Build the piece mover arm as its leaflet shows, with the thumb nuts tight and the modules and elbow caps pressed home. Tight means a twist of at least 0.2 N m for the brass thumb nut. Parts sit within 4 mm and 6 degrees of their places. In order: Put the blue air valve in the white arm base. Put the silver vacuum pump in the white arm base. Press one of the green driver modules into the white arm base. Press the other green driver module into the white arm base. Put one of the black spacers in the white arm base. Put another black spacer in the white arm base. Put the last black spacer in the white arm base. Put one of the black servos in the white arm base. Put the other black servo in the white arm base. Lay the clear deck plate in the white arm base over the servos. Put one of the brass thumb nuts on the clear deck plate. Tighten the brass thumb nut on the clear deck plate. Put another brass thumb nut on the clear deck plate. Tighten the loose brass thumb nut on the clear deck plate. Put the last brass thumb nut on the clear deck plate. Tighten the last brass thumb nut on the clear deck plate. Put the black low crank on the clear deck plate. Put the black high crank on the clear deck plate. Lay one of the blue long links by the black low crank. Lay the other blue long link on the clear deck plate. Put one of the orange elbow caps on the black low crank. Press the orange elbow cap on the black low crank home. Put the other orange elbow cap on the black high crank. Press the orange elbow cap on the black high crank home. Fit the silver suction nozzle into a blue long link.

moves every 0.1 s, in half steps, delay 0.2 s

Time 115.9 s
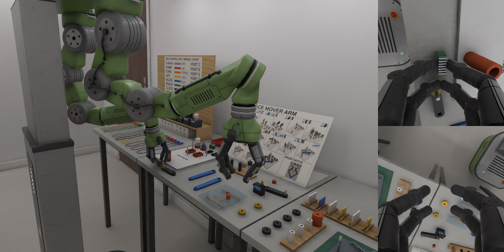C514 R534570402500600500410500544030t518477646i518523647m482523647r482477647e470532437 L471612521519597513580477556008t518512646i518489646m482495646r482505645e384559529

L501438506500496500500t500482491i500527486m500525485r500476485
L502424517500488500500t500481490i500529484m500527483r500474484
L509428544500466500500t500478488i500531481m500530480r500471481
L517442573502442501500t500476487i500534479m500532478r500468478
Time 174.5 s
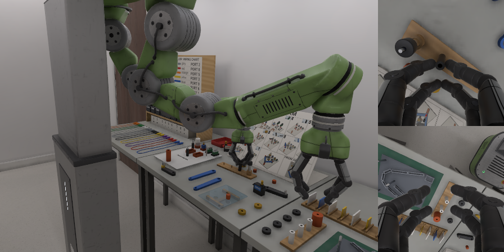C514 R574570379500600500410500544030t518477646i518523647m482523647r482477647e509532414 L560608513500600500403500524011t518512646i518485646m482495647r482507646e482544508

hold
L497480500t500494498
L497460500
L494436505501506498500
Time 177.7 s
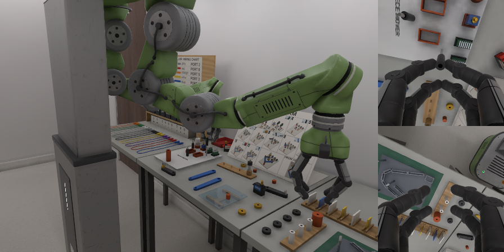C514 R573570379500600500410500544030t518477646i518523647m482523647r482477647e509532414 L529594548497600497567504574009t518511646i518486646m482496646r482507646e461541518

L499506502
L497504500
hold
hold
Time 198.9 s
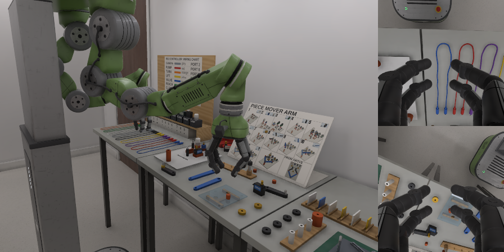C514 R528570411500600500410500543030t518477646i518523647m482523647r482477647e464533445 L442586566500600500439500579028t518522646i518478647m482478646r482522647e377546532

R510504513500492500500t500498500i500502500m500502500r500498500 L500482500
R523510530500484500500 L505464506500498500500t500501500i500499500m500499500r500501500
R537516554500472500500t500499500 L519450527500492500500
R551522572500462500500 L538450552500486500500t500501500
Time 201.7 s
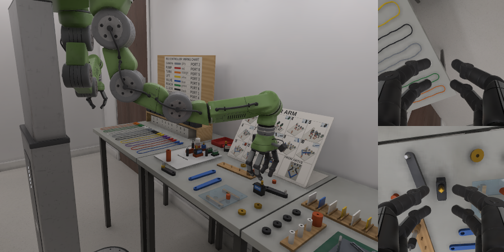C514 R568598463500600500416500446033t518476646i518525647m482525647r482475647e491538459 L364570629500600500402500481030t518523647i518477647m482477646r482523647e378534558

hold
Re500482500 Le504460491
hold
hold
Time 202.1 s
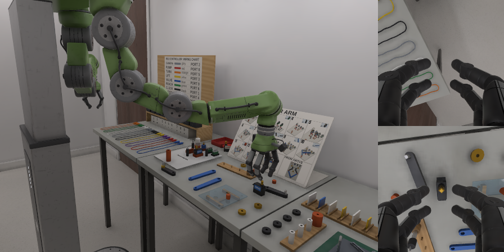C514 R568598463500600500416500446033t518476646i518525647m482525647r482475647e491538459 L361570629500600500402500479030t518523647i518477647m482477646r482523647e377534558

hold
R497512500500496500500
R494528501500494500500
R494538501
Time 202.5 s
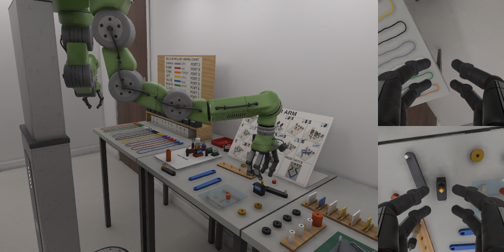C514 R568598463500600500416500446033t518476646i518525647m482525647r482475647e491536459 L361570628500600500402500479030t518523647i518477647m482477646r482523647e377534558

R497540500
R498538499
R498534499
R498520499
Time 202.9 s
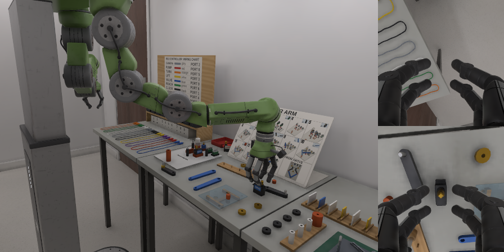C514 R568605464499600500417499444033t518476646i518525647m482525647r482475647e491538459 L361570629500600500402500479030t518523647i518477647m482477646r482523647e377534558

hold
hold
Rt500502500i500497500m500497500r500503500
Rt500505500i500495500m500495500r500505500
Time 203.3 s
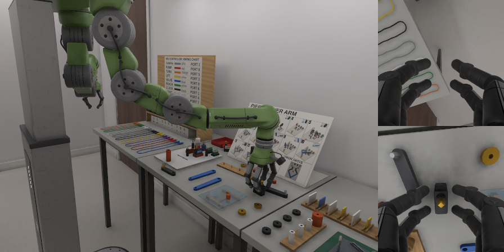C514 R568610464500600500417500444033t518476646i518525647m482525647r482475647e491539459 L361570629500600500402500479030t518523647i518477647m482477646r482523647e377534558

Ri500495500m500495500r500505500
Rt500505500i500495500m500495500r500505500
Rt500505500i500495500m500495500r500505500
Ri500495500m500495500r500505500
Rt500505500i500495500m500495500r500505500
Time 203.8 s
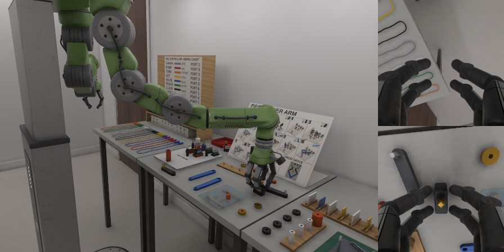C514 R568610464500600500417500444023t518481646i518520647m482520647r482480647e491539459 L361570629500600500402500479030t518523647i518477647m482477646r482523647e377534558

Rt500501500i500499500m500499500r500501500
Rt500508497i500487495m500487495r500513495
Rt500516492i500475488m500475488r500524488
Rt500523488i500467482m500468482r500532482
Rt500522489i500469483r500531483
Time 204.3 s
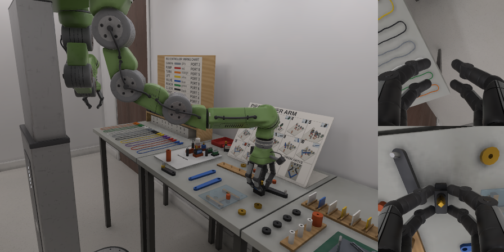C514 R568610464500600500417500444015t518484647i518516647m482516647r482484647e491539459 L361570629500600500402500479030t518523647i518477647m482477646r482523647e377534558

Rt500521490
Rr500530484
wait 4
R500498497
hold
hold
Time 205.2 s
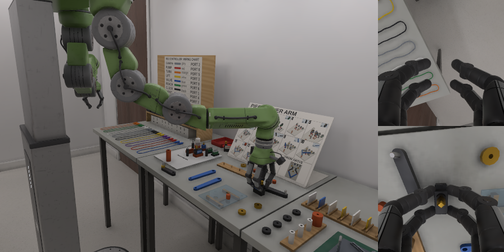C514 R568610464500600500417500444014t518486646i518515646m482515646r482485646e491539459 L361570629500600500402500479030t518523647i518477647m482477646r482523647e377534558

hold
R498480499
R497458500
R499434502
R495422506500502500500
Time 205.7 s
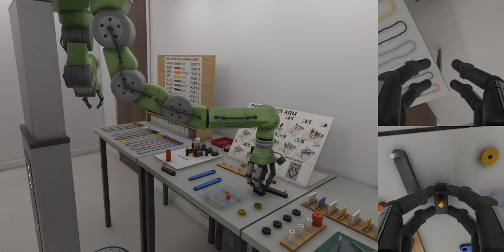C514 R568609463500600500417500444014t518486646i518515646m482515646r482485646e491539459 L361570628500600500402500479030t518523647i518477647m482477646r482523647e377534558

R482422527500512500500
R466436552500522500500
R448462578499534502500 L498500499
R437484595499542502500
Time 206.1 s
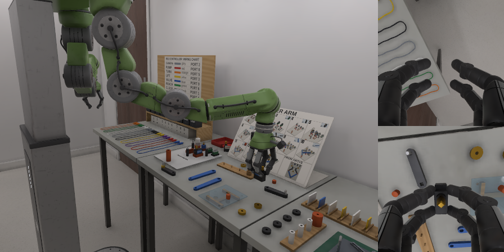C514 R567595466501600500415501447014t518486646i518515646m482515646r482485646e489536460 L361570628500600500402500479030t518523647i518477647m482477646r482523647e377534558

R433498605500546503500
R431500606502546501500
R433500605502546501500
R433500605502546501500
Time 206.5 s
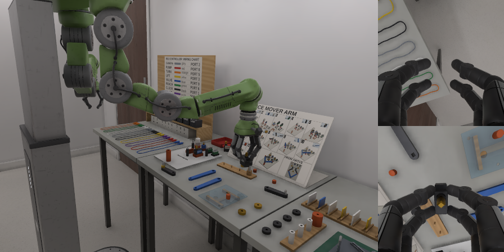C514 R555590484501600500404501472013t518486646i518515646m482515646r482485646e480538466 L361570628500600500402500479030t518523647i518477647m482477646r482523647e378534558

R433498605502546501500
R431500606502546501500
R433500605502546501500
R433500605502546501500
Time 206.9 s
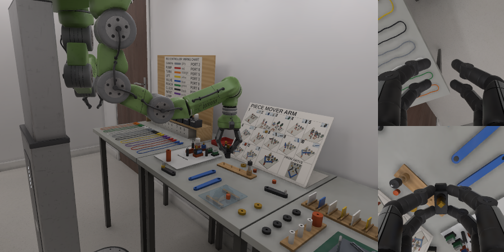C514 R541590506501600500400501504013t518486646i518515646m482515646r482485646e473542472 L361570628500600500402500479030t518523647i518477647m482477646r482523647e378534558

R434498603502546501500
R431498603502546501500
R434498603502546501500
R434498603502546501500
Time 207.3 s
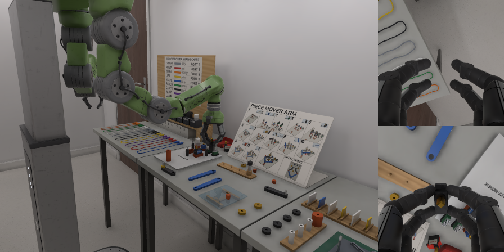C514 R527590528501600499407501536013t518486646i518515646m482515646r482485646e470544479 L361570629500600500402500479030t518523647i518477647m482477646r482523647e378534558

R435498601502544501500
R437502595503542500500
R449514577503534500500
R463528555503524500500
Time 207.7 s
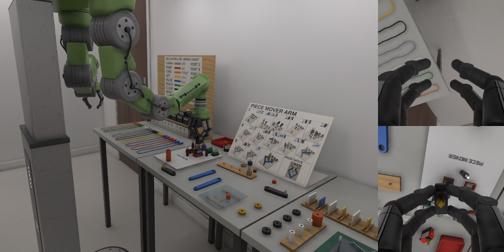C514 R514590549500600499423501564013t518486646i518515646m482515646r482485646e468544490 L361570629500600500402500479030t518523647i518477647m482477646r482523647e378534558

R479540531503514502500
R489546514504508501500
R498546503503504500500
R500540497
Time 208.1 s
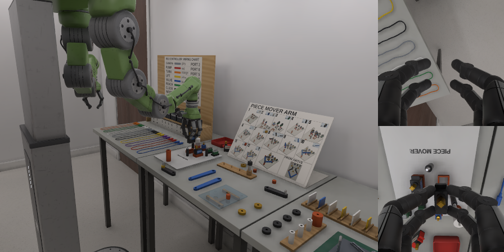C514 R505595562500600499437501578013t518486646i518515646m482515646r482485646e467544497 L360570629500600500402500479030t518523647i518477647m482477646r482523647e378534558

R501524496
hold
hold
R500498497
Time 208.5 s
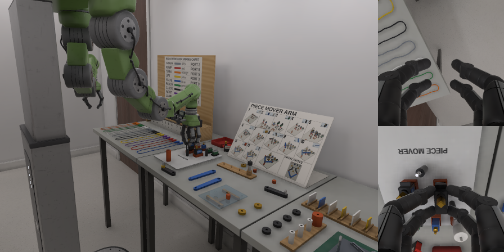C514 R505603563500600500439500579013t518486646i518515646m482515646r482485646e466546496 L361570629500600500402500479030t518523647i518477647m482477646r482523647e378534558

hold
hold
hold
R501500496
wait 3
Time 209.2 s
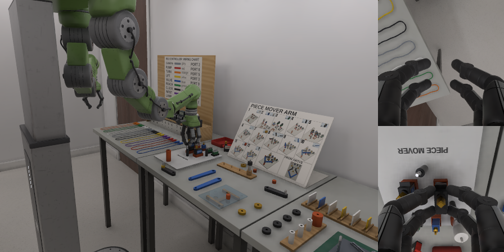C514 R505604563500600500438500579013t518486646i518515646m482515646r482485646e466547496 L361570629500600500402500479030t518523647i518477647m482477646r482523647e378534558

R501502498500498500500
R500508500
R500510500
R500510497
R500512497
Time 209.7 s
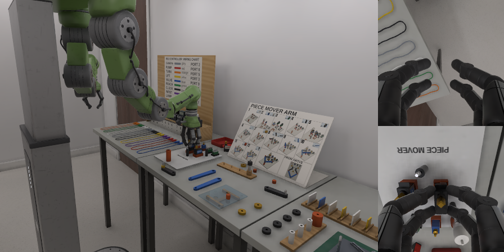C514 R505605563500600500438500578013t518486646i518515646m482515646r482485646e466547496 L361570629500600500402500479030t518523647i518477647m482477646r482523647e378534558

R500516497
R500510497
R500504497
Ri500469483m500470485r500530485
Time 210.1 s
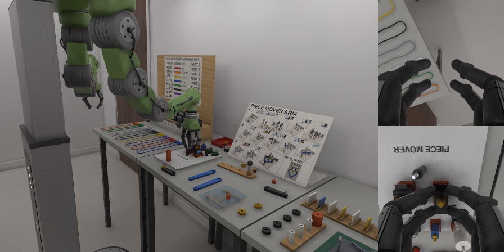C514 R505608563500600500438500578013t518486646i518515646m482515646r482485646e466547496 L361570629500600500402500479030t518523647i518477647m482477646r482523647e378534558

hold
Rt500516492i500476488m500477489r500523489
Rt500506498i500491497m500492497r500508497
Rt500499500i500501500m500501500r500499500
Rt500499500i500501500m500501500r500499500
Rt500498500i500502500m500501500r500499500
Rt500498500i500502500m500502500r500498500
Rt500496500i500504500m500504500r500497500
Ri500503500r500497500
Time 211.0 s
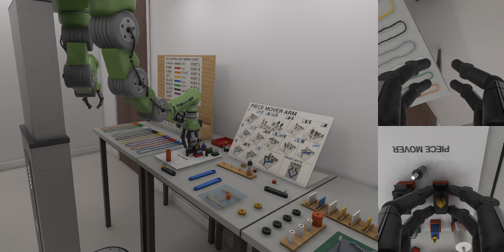C514 R505608563500600500438500578019t518483646i518518646m482517646r482483646e466547496 L361570629500600500402500479030t518523647i518477647m482477646r482523647e378534558

hold
Ri500501500m500502500r500498500
Rt500499500i500501500
hold
Rr500499500
hold
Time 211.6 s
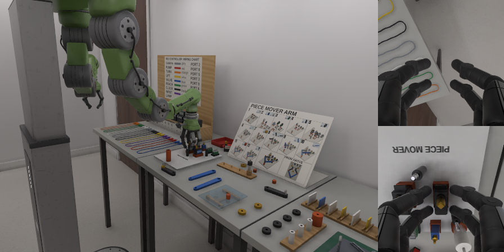C514 R505608563500600500438500578027t518478646i518521646m482522646r482478646e466547496 L361570629500600500402500479030t518523647i518477647m482477646r482523647e378534558

hold
R500480497
R499460494i500499500m500499500r500501500
R503440482500506500500i500500501m500500501
R511432463500514500500i500500501m500500501
R519448429500526500500i500501500m500501500
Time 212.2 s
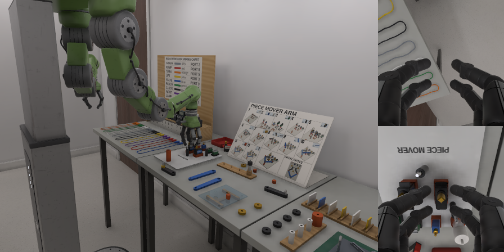C514 R505603562500600500438500578027t518478646i518521646m482521646r482478646e466547496 L361570629500600500402500479030t518523647i518477647m482477646r482523647e378534558

R527472399499536502500i500500499m500500499
R533492382499544502500r500499500
R536496377499548502500
R535500376497548500500
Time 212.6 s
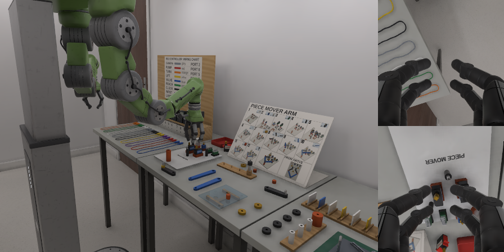C514 R509594547500600501455499589027t518478646i518522647m482522646r482479646e465548488 L361570629500600500402500479030t518523647i518477647m482477646r482523647e378534558

R535500376497546500500
R534500377497546500500
R535500376497548500500e484502452
R535500376497548500500e483498457 Le500502500
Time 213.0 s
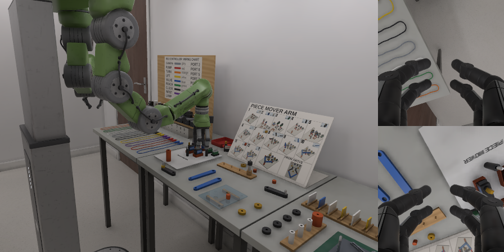C514 R517594522500600501486499599027t518478646i518521646m482522646r482478646e462552474 L361570629500600500402500479030t518523647i518477647m482477646r482523647e378534558

R535502376497546500500
R535502376497546500500
R535500376498548499500
R535500376498548499500
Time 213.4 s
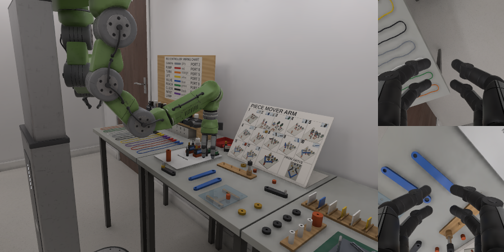C514 R524594497500600501519499598027t518478646i518522646m482522646r482478646e458553465 L361570629500600500402500479030t518523647i518477647m482477646r482523647e377535558

R533500374497548500500
R533500374499546502500
R535500376498546499500
R534502377498546499500
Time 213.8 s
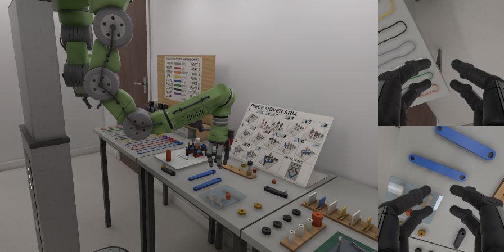C514 R531594473500600501550500586027t518478646i518522646m482522646r482478646e458553460 L361570629500600500402500479030t518523647i518477647m482477646r482523647e378535558

R532506386497544500500
R524524410497534500500
R516540437498524499500
R508548466498512499500
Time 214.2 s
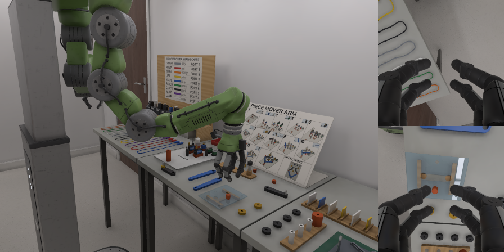C514 R538595449500600501574500567027t518478646i518522646m482522646r482478646e464553455 L361570628500600500402500479030t518523647i518477647m482477646r482523647e378535558

R503542487
R500526497
R498508499
R498500499
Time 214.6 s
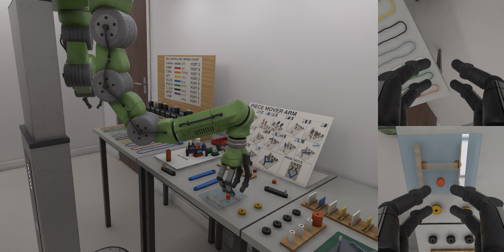C514 R540604443499600500579500561027t518478646i518521646m482522646r482478646e465555453 L361570628500600500402500479030t518523647i518477647m482477646r482523647e378535558

hold
hold
hold
R497512500500502500500
R496526502
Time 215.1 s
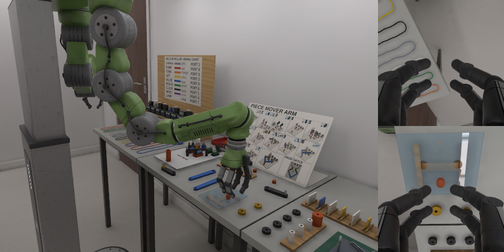C514 R540604443500600500579500561027t518478646i518521646m482522646r482478646e465556454 L361570628500600500402500479030t518523647i518477647m482477646r482523647e378535558

R496534502
R499532502
R497520500
R498508499
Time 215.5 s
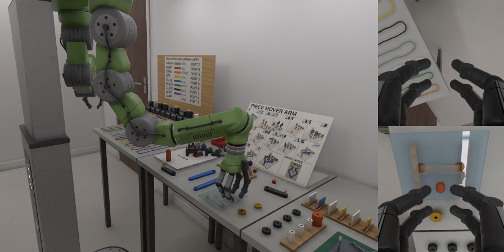C514 R539610444500600500580500560027t518478646i518521646m482522646r482478646e464557454 L361570628500600500402500479030t518523647i518477647m482477646r482523647e378535558

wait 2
Rt500502500i500499500m500498500r500502500
Rt500504500i500496500m500496500r500505500
hold
Rt500504500m500496500r500505500
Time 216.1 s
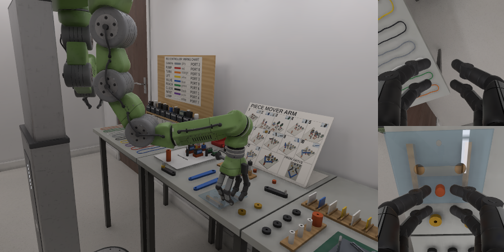C514 R539611444500600500580500560027t518479646i518521646m482522646r482478646e464557454 L361570628500600500402500479030t518523647i518477647m482477646r482523647e378535558

Rt500504500i500496500m500496500r500505500
Rt500504500m500496500r500505500
Rt500504500i500496500m500496500r500505500
Rt500504500i500496500m500496500r500505500
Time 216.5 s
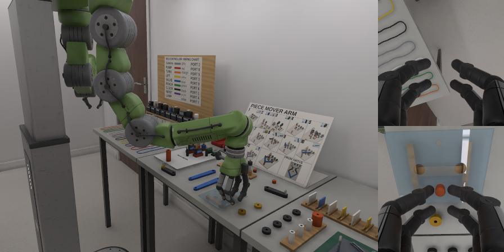C514 R539611444500600500580500560018t518484646i518517646m482517646r482484646e464557454 L361570628500600500402500479030t518523647i518477647m482477646r482523647e378535558

Rt500502500m500496500r500505500
Rt500499500i500501500m500496500r500505500
Rm500496500r500505500
Rm500496500r500505500
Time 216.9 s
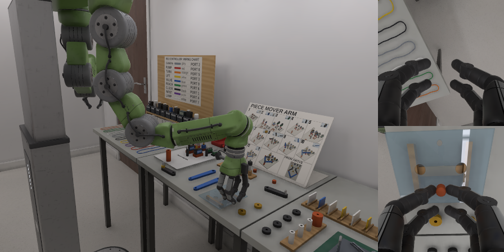C514 R539611444500600500580500560012t518486647i518515646m482512646r482490647e464557454 L361570628500600500402500479030t518523647i518477647m482477646r482523647e378535558

Rm500496500
Rm500496500
Rm500499500
Rt500510496i500486495m500486493r500515492
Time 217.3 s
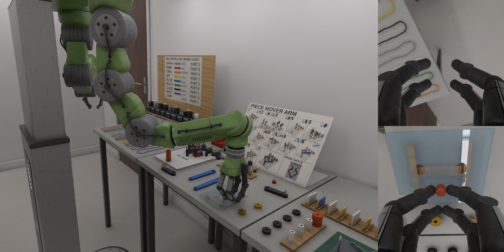C514 R539611444500600500580500560014t518486646i518515646m482508647r482494647e464557454 L361570628500600500402500479030t518523647i518477647m482477646r482523647e378535558

Rt500519491i500474487m500474484r500528483
Rt500525487i500466480m500466477r500535475
Rt500518491i500475487m500474484r500527483
Rt500511495i500483493m500483491r500518490
Rt500509496i500485494m500485493r500516492
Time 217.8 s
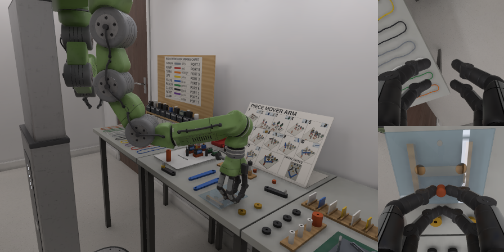C514 R539612444500600500580500560009t518488646i518513646m482507646r482496646e464557454 L361570628500600500402500479030t518523647i518477647m482477646r482523647e378535558

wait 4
R497498500
hold
hold
hold
R498482499
R499460502
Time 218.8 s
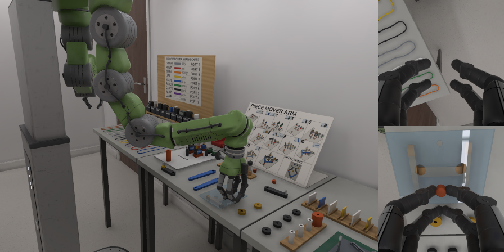C514 R539611444500600500580500560009t518488646i518513646m482507646r482496646e463557454 L361570628500600500402500479030t518523647i518477647m482477646r482523647e378535558

R497438513500496500500
R492430534502488501500t500511495i500483493m500482491r500518490
R486442567502474501500t500514494i500480491m500479489r500522488
R480462598502462501500t500516492i500476488m500475486r500525485
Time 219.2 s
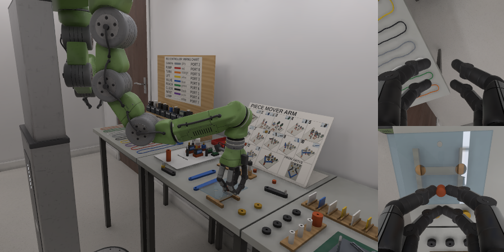C514 R539602446500600500578500562009t518488646i518513646m482507646r482496646e464556454 L361570628500600500402500479030t518523647i518477647m482477646r482523647e378535558

R477476619500454503500t500518491i500473486m500472484r500528482
R476482623502452504500t500521489i500470483m500469480r500531479
R476486623503452502500t500523488i500467481m500467478r500533476
R476488623503452502500
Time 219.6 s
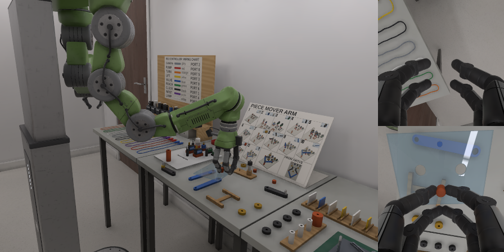C514 R535595467499600500559501581008t518488646i518513645m482507646r482497646e462554458 L361570628500600500402500479030t518523647i518477647m482477646r482523647e378535558

R476488623503452502500m500467478r500534476
R476486623502452504500t500523487
R475486625502452504500
R476484623503452502500
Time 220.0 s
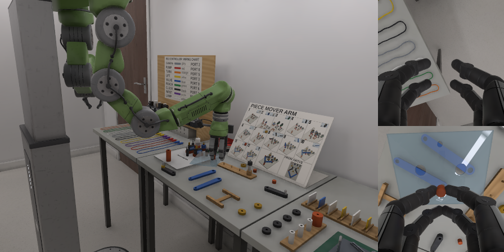C514 R530593492498600500528501596008t518488646i518512645m482507646r482497646e463552464 L361570628500600500402500479030t518523647i518477647m482477646r482523647e378535558

R475486625503452502500
R476486623503452502500
R476484623502452504500
R476484623502452504500
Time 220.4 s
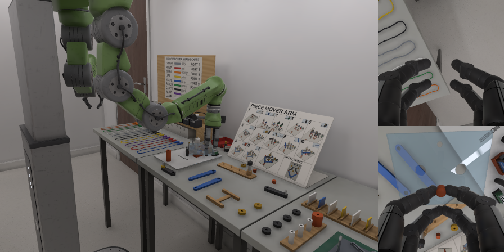C514 R525590518496600499495501600008t518489645i518513645m482507646r482497646e467549473 L361570629500600500402500479030t518523647i518477647m482477646r482523647e378535558

R476484623502452501500
R478486621502454501500
R479490613502456501500
R480500598502462501500
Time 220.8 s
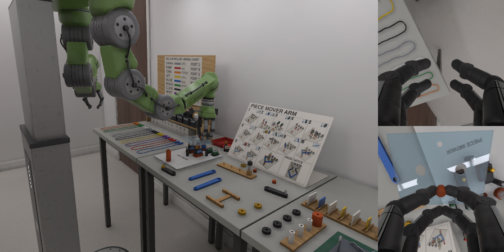C514 R521587543495600497462501592008t518489645i518513645m482507646r482497646e473543487 L361570629500600500402500479030t518523647i518477647m482477646r482523647e378535558

R487518570502472501500
R492534540503484500500
R496542515503492500500
R500540503
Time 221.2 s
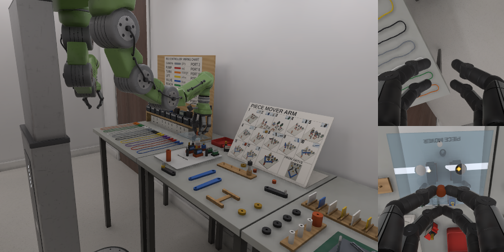C514 R517589561494600494441501581008t518489645i518513645m482507646r482497646e476537502 L361570629500600500402500479030t518523647i518477647m482477646r482523647e378535558

R501524498
hold
hold
hold
